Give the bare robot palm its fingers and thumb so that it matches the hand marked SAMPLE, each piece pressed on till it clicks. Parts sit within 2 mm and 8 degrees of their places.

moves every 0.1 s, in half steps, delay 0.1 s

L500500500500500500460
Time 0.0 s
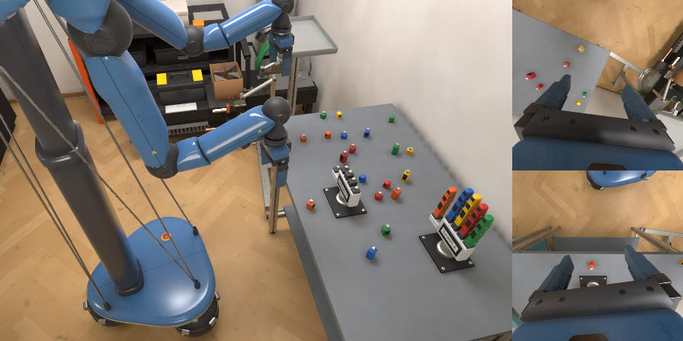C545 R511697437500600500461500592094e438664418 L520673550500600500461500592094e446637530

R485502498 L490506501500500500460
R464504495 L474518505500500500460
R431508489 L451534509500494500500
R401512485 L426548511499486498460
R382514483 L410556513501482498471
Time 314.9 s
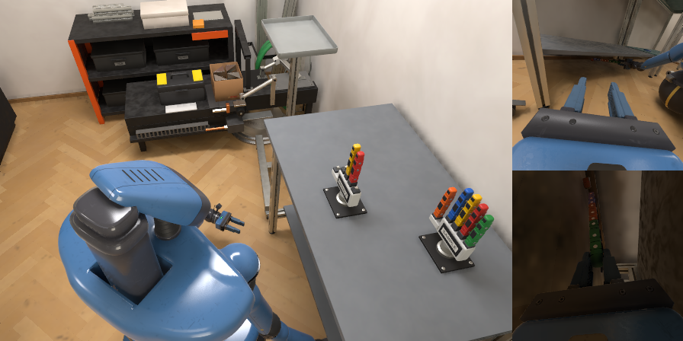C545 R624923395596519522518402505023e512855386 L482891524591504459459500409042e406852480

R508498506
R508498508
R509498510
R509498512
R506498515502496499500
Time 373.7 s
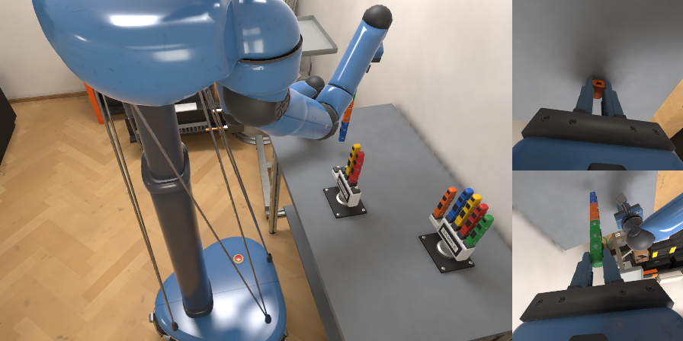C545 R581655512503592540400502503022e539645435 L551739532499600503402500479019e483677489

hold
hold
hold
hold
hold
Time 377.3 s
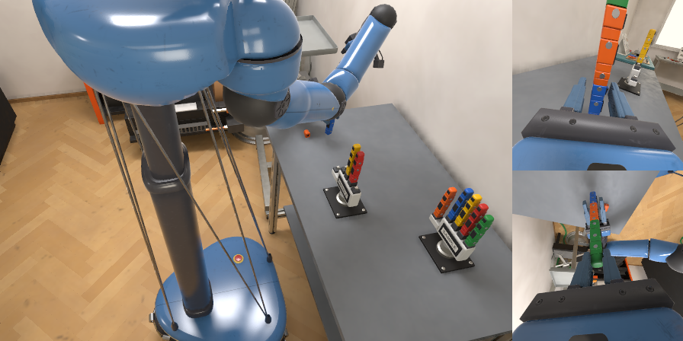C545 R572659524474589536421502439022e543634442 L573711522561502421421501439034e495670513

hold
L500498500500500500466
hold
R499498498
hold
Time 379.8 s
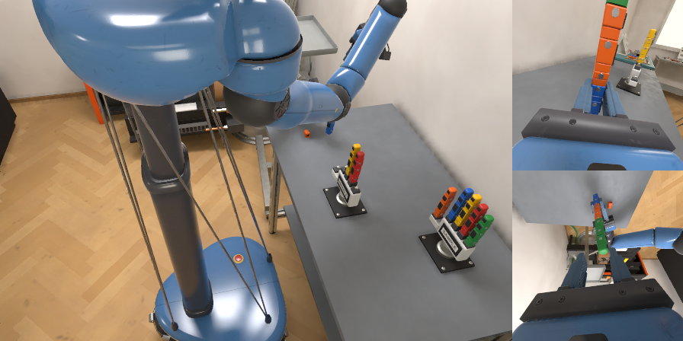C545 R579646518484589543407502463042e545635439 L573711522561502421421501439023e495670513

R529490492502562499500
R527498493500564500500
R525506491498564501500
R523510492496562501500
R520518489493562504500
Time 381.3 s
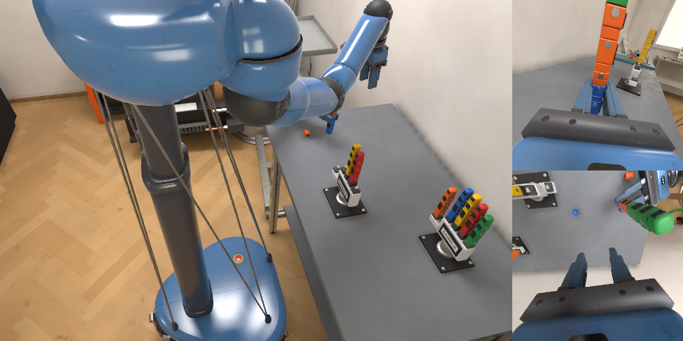C545 R590665507506600501478501598042e544630444 L573711522561502421421501439023e495670513

R490544486498550533500
R490542484503550534500 L499496496
R489536480507550535500 L497490490500502500500
R485532475510548537500 L498484484
R487526473514548538500 L499476480500504500500
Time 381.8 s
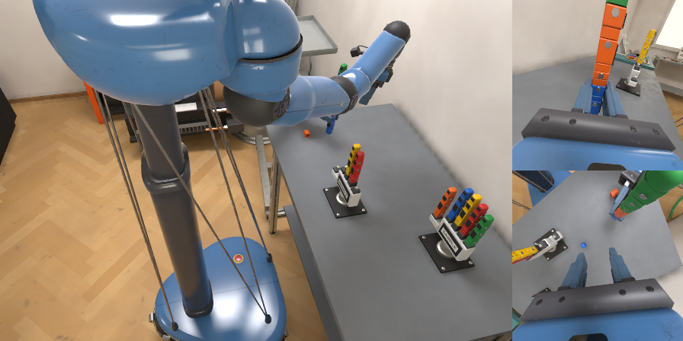C545 R587677503473596507526500596042e551632438 L573710521561503421421501439023e494672510

R485518467518546537500 L499470473500506500500
R486510462519544534500 L499466465499508498500
R484504457523544533500 L498460459498508499500
R485496452527542532500 L497454455498510499500
R485488444529538532500 L497452449498512499500
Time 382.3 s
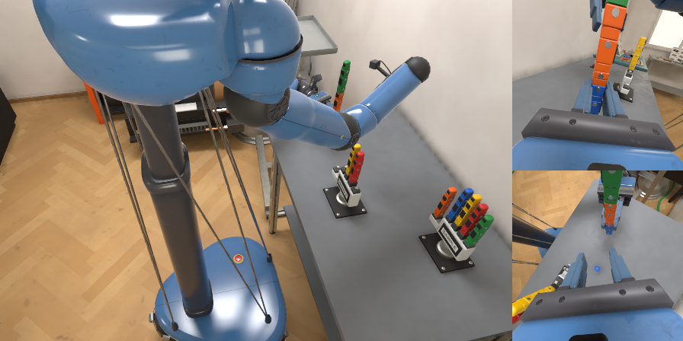C545 R584680492454579541565499576042e548652418 L573700512556502417417501444023e490674503

R486478440530534529500 L496452447498512499500
R485470434531530525500 L496452445498510499500
R486464431533528522500 L496454445498512499500
R486460429532526520500 L496456445498512499500
R486456429532524519500 L495456443498512501500
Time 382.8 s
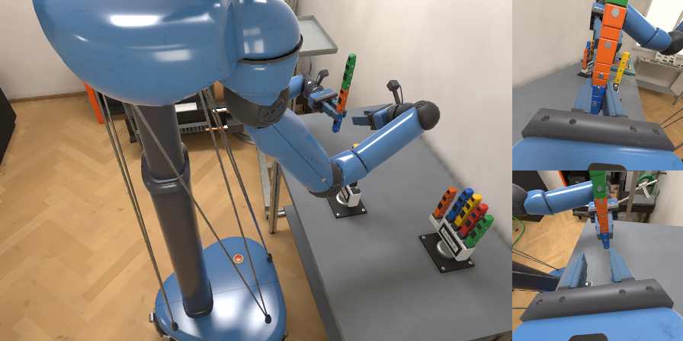C545 R580673475455550574586499552042e535667396 L572688497546501411411501454023e487676495

R484456430534522518500 L497458443500512500500
R484456432535522516500 L497462441498514499500
R484460438538524513500 L497464441498514499500
R481466451538524513500 L497466441498512499500
R478482481532520510500 L497468441498512499500
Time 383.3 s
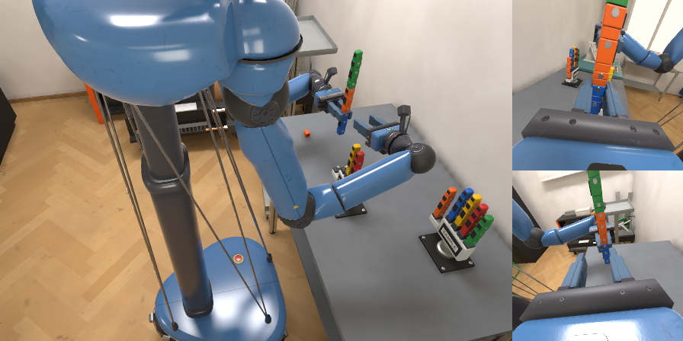C545 R575661456470515594595500530042e516675383 L572677480535500406406500465023e485677491

R480500511522514507500 L495472443498514501500
R486508524513508503500 L497476449498512501500
R493510522 L499480457498510499500
R499508511 L499486465499508498500
L499490471500506500500
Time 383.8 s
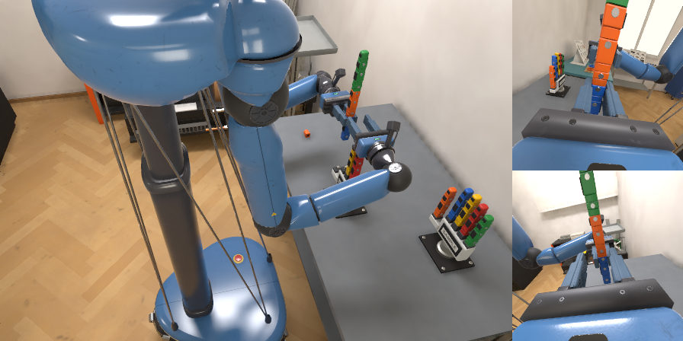C545 R571661459478500598598500522042e508677382 L571670466524498403403500476023e485677489

R500498500 L498492478
R498498501 L498494486498502501500
L498498494
hold
hold
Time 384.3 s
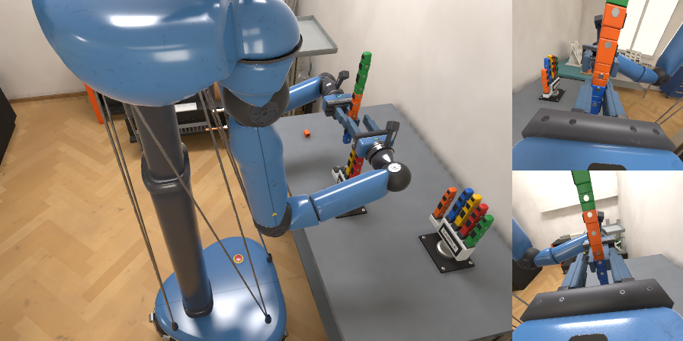C545 R571661459479500598598500521042e508677382 L571669462521498402402500479023e485677489

hold
hold
R498498509502500501500
R495496522504500501500
R493496529
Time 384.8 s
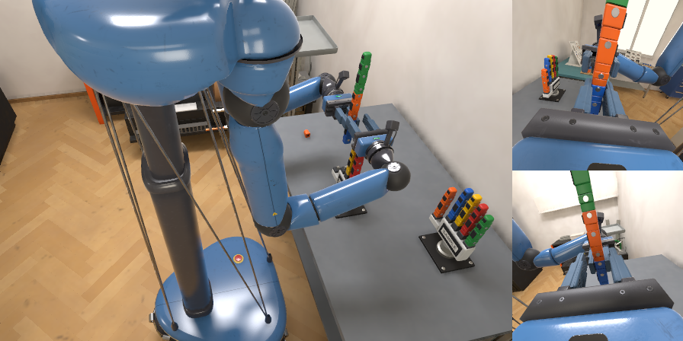C545 R571661461478498598598500522042e508677382 L571669462521498402402500479023e485677489

R493498529
R494500524
R496500518500500500492
R497500511
hold
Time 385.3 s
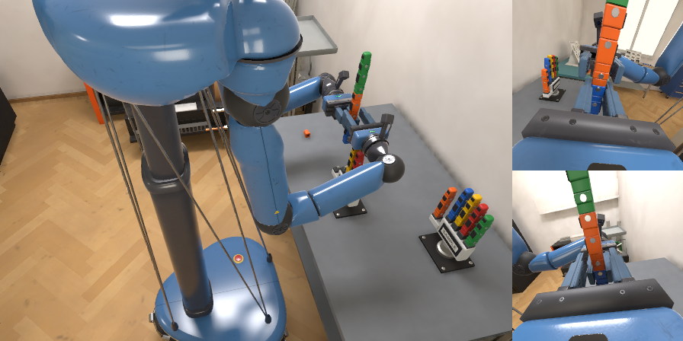C545 R570661467478498598598500522042e509677383 L571669462521498402402500479023e485677489

R499500502
R500500500500500500465
hold
hold
hold
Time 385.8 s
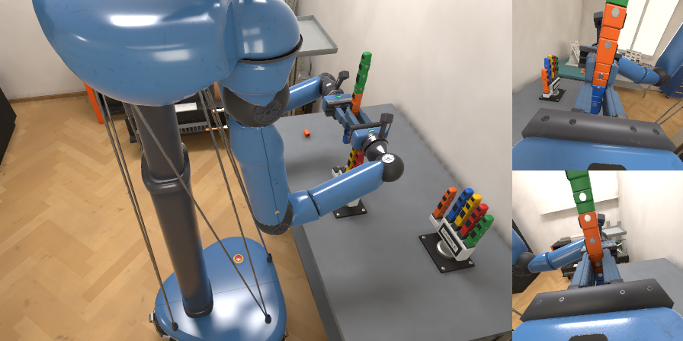C545 R570661467478498598598500522022e509677383 L571669462521498402402500479023e485677489

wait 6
R498500501
hold
hold
R500498500
R500496500 L499500498
L499502498
R498496501 L500504500
R498494501 L498504501
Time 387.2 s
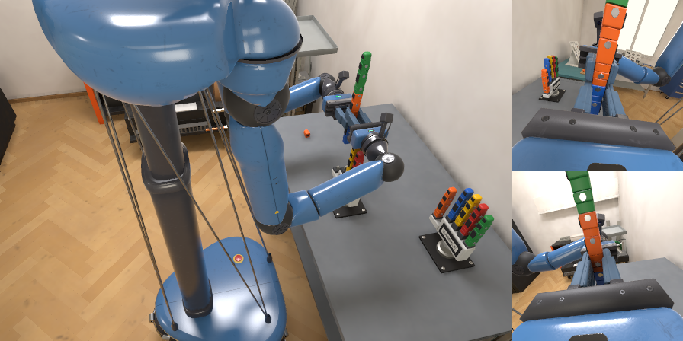C545 R570661467479499598598500521022e508677383 L571669462521497402402500479023e485677489

L498504501502500499500
R500492500
R500492500502500501500 L500506500
hold
L499508498
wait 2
R498490501
hold
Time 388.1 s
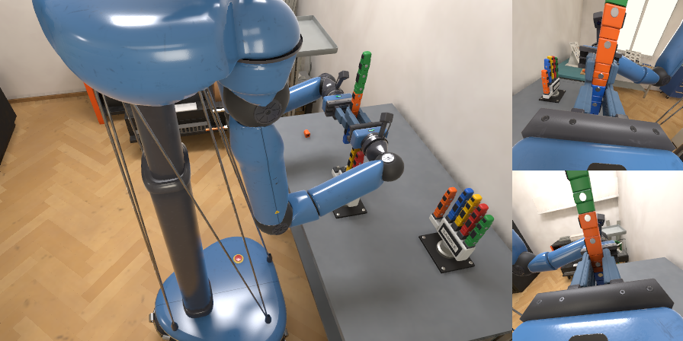C545 R570661467479499598598500521022e508677383 L571669462521497402402501479023e485677489

L500510500
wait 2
R498496501 L500506500
R498500499 L498502501
R498502499 L499500498
hold
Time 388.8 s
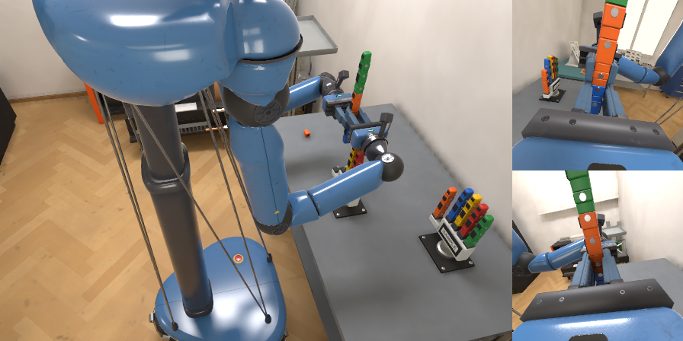C545 R570661467479498598598500522022e508677383 L571669462521498402402500479023e485677489

L500500500
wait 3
L500500500500500500510
L500500500500500500508
R500500500
hold
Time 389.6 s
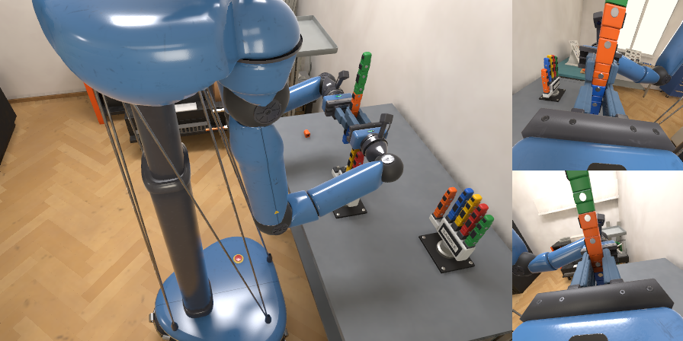C545 R570661467478498598598500522022e508677383 L571669462521498402402500479033e485677489

hold
hold
L499500498
L500506494
hold
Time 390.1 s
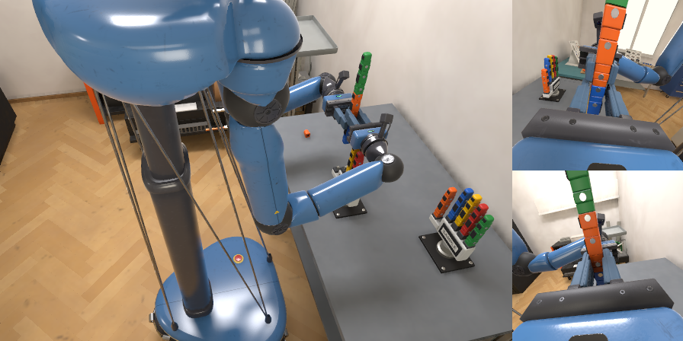C545 R570661467478498598598500522022e508677383 L571670461521498402402500479031e485677489

L499502498
hold
L500500500500500500469
hold
hold
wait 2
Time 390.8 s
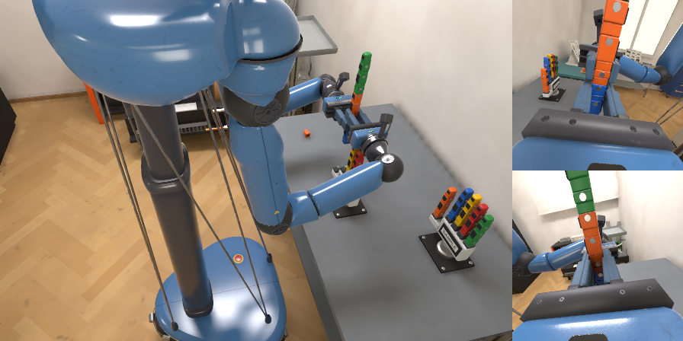C545 R570661467479498598598501521022e508677383 L571670461521498402402500479024e485677489

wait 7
R498498501 L499502498
R498496501
R498494501 L500504500
R498492501 L500506500
R500490500
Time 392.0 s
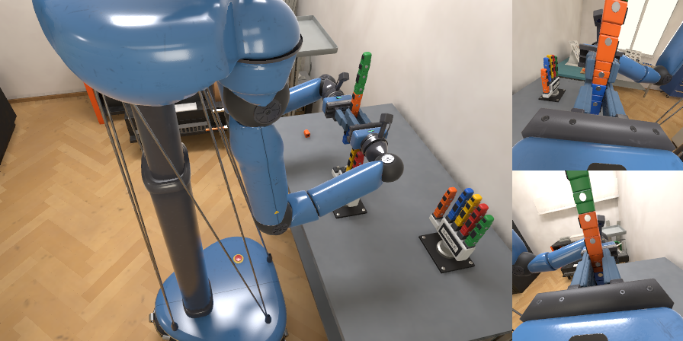C545 R570661467479498598598500521022e508677383 L571670461521498402402501479023e485677489

hold
L500508500
R498490501
R498488501
hold
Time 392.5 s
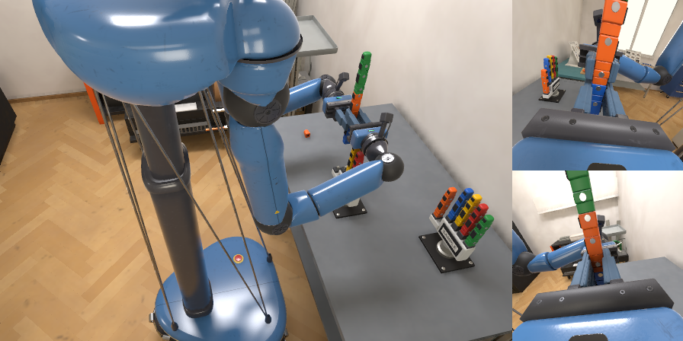C545 R570661467479499598598500521022e508677383 L571670461521497402402501479023e485677489

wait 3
R498494501 L499506498
R498498499 L499502498
R498500501
hold
hold
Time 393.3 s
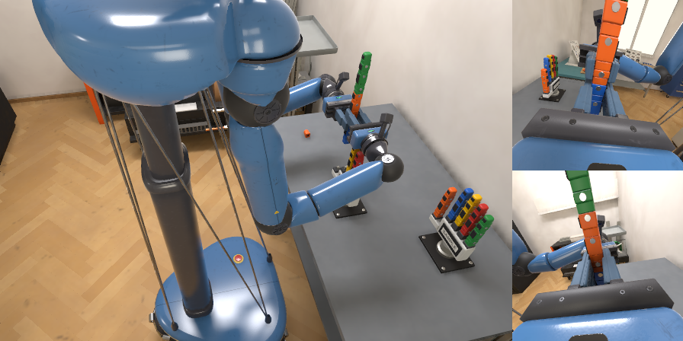C545 R570661467479498598598500521022e508677383 L571670461521498402402501479023e484677489

R498498501
R498496501 L500504500
R498494501 L500506500
R498492501 L500508500
hold
R500490500 L499510498
R500488500504500501500 L499510498501500502500
R498488501506500500500 L500510500498500501500
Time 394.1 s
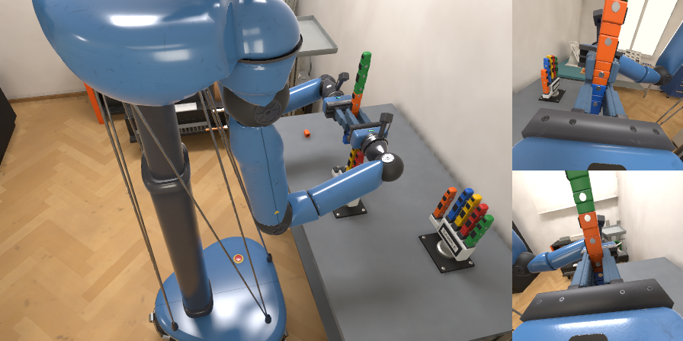C545 R570661467479499598598500521022e508677383 L571670461521497402402501479023e485677489

R498488501
L498510501
hold
hold
R500490500502500501500 L500512500505500503500
R500490500498500501500 L500512500507500504500
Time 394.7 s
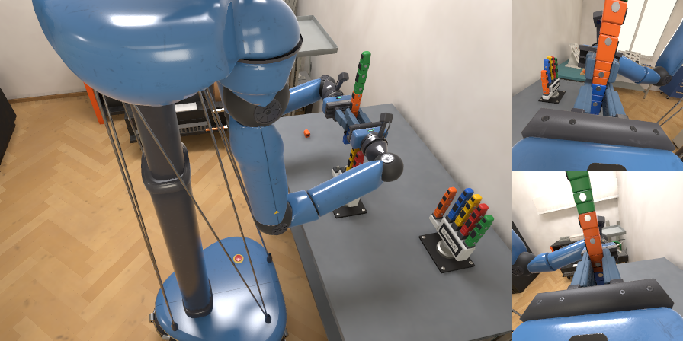C545 R570661468479499598598500521022e508677383 L571670461521496402402501479023e485677489

hold
R498492499
L498514499505500503500
hold
L500512500502500501500
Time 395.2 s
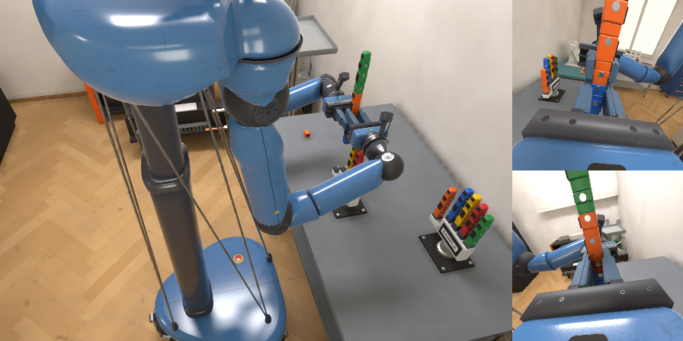C545 R570661467479500598598500521022e508677383 L571670461521498402402501479023e485677489

R500490500504500501500 L500510500501500502500
hold
hold
R498496501 L498506501
R498500499 L498502499
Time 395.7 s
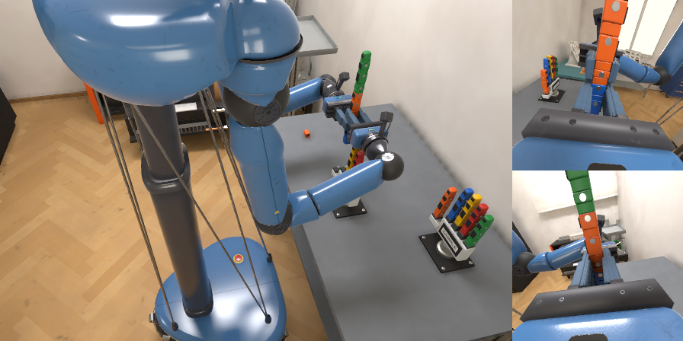C545 R570661468479499598598500521022e508677383 L571670461521498402402501479023e485677489

R498502499504498501500
hold
R500502500502500499500
L500500500
hold
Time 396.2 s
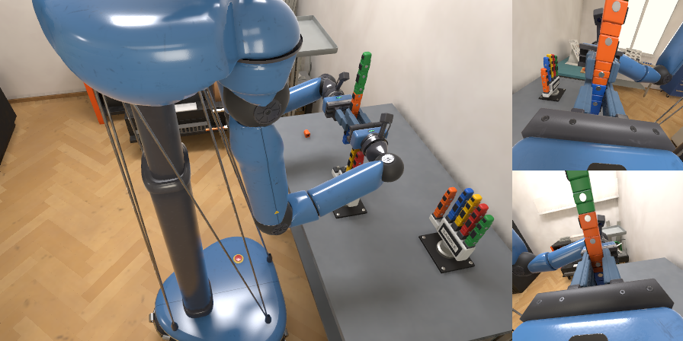C545 R570661467479498598598500521022e508677383 L571670461521499402402501479023e485677489

R498500501
R498498501 L498502501
R498494501 L500504500
R498492501 L500504500
R500490500 L500506500
R500488500 L500508500
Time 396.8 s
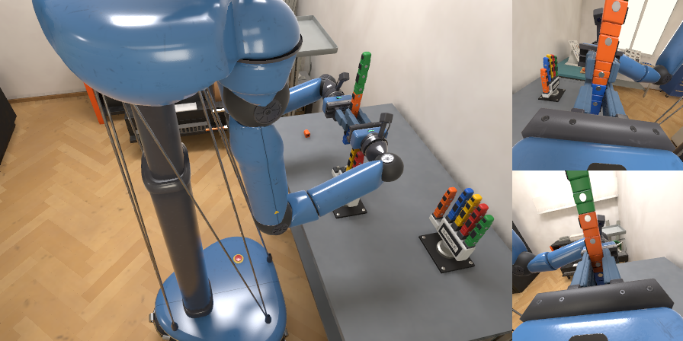C545 R570661467479499598598500521022e508677383 L571670461521498402402501479023e485677489

hold
L498510499
R498488499
hold
L500512500
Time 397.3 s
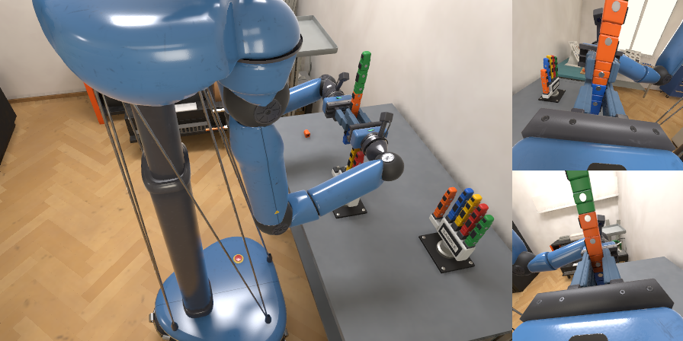C545 R570659467479498598598499521022e509677383 L571671461521498402402500479023e484677489

R500502500
L500500500
hold
R498500501
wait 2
L500500500
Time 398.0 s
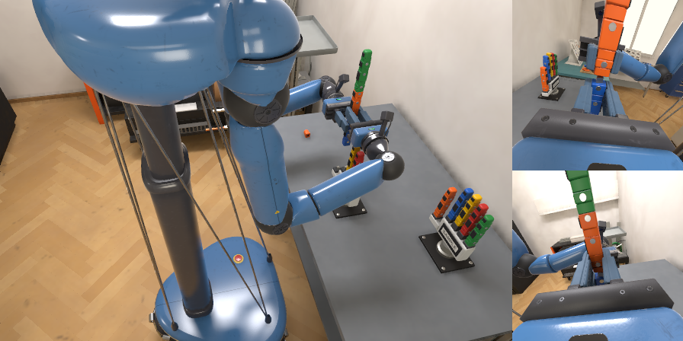C545 R570659468479497598598500521022e509677383 L571672461521498402402500479023e485677489

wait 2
L501502496
L501506489
L503512481
L504518476
L506524474
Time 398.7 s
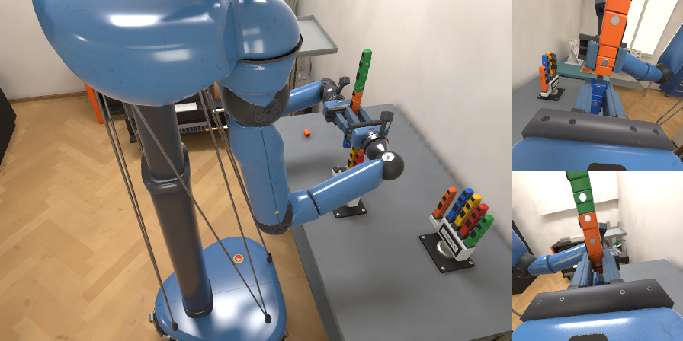C545 R570659468479498598598500521022e509677383 L572674458521498402402500479023e484677488

L506528474502500499500
L503530481
L503534487501500498500
L502536491
L501532496
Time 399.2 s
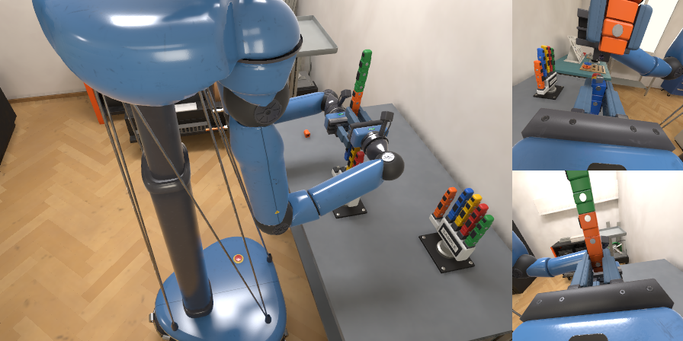C545 R570659467479498598598500521022e509677383 L573683453520499402402502480023e485677488

L499524498
L499516498
L500512500
L500510500
L500508500
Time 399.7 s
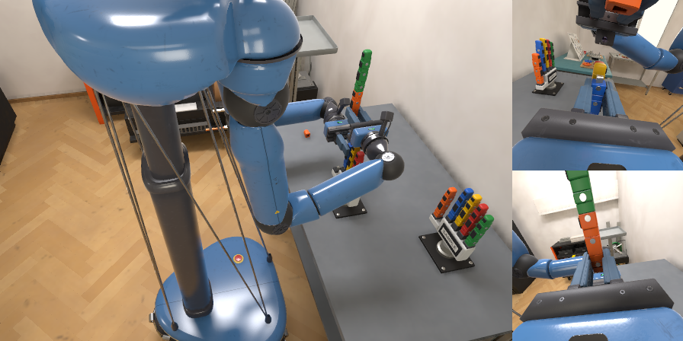C545 R570659467479498598598500521022e509677383 L573689452520499402402502480023e485677488

L500506500
hold
L502506501
L501506502
L496506501
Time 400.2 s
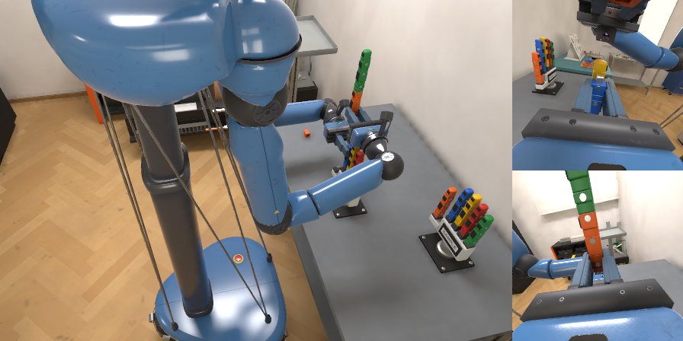C545 R569659467479498598598500521022e509677383 L573689452520498402402502480023e486677488

L498506499
L499506496
L499506498
L500508500
L500510500
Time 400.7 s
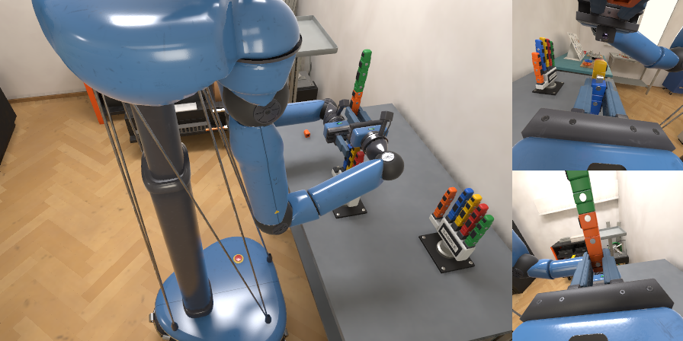C545 R569659468479498598598500521022e509677383 L573689452520498402402502480023e485677488

L500514500
hold
hold
hold
R497500497 L499506498
R490500492500502500500 L499500498
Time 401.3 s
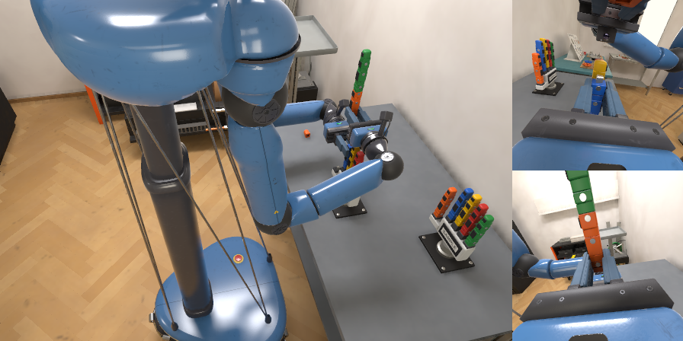C545 R569659467479498598598500521022e508677383 L573689452520498402402502480023e485677488

R478500487 L500494500
R467500484500502500500 L498490501
R455506477500504500500
R447514472498506501500
R447526471498506501500
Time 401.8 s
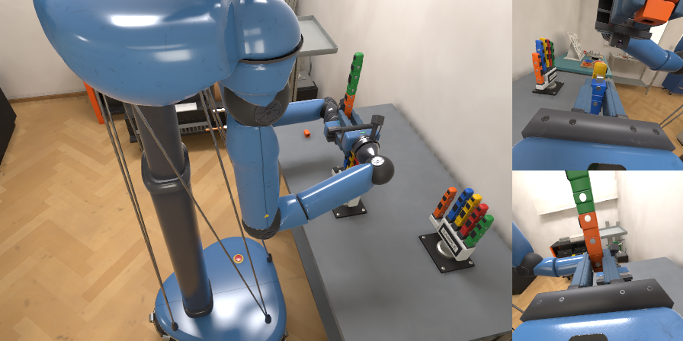C545 R561661463482498598598500518022e495677379 L573688452520499402402502480023e485677488

R451536471500504500500
R458548474500504500500
R465556478
R473562482500502500500
R479566485
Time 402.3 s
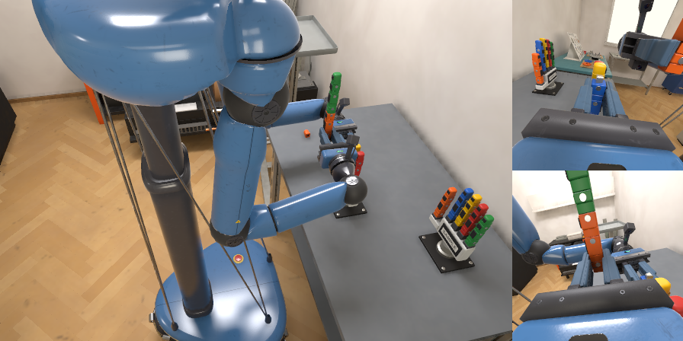C545 R549673455486499599599500514022e480675374 L573688452520499402402502480023e485677488

R486568487498502501500
R489568490
R494566491
R496562493499502498500
R499554496
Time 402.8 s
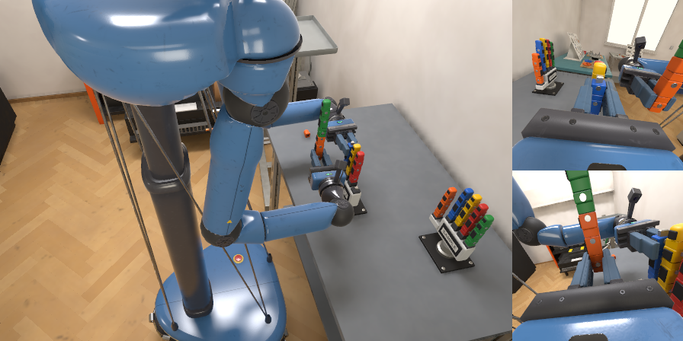C545 R546692452487499599599500513022e477675374 L573688452520499402402502480023e485677488

R499542498
R501528498
R501518498
R500510500
hold
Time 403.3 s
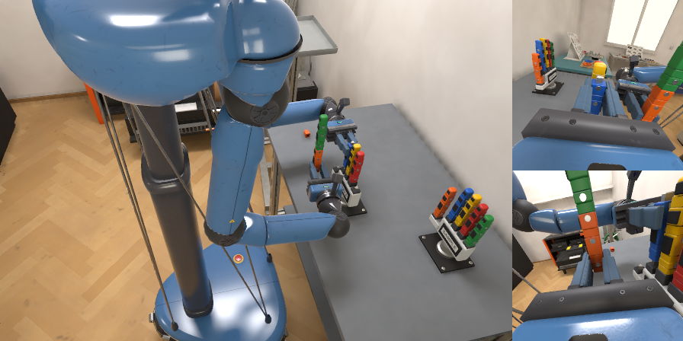C545 R546701452488500599599500512022e479675375 L573688452520499402402502480023e485677488

hold
hold
hold
L499502498
L499504496
L499504498
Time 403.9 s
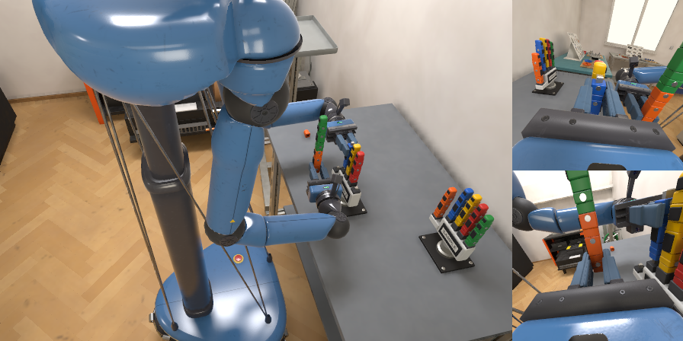C545 R546701452488500599599500512022e479675375 L573689452520499402402502480023e485677488

L498506501
hold
L500504500
L499506498
L499508498502498501500
